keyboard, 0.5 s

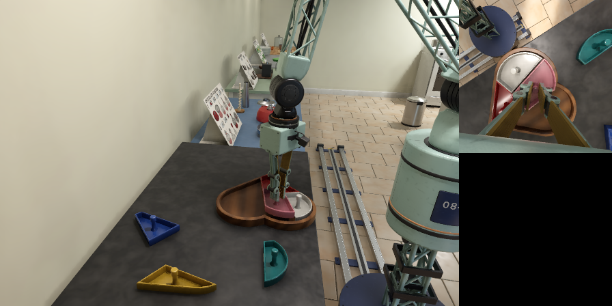R 166 556 911, 0 100 0, -75 0 -66, 16. Base. Camera 646, 1 42 91, 100 -1 0

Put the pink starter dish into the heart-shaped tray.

> d1 f9 x16
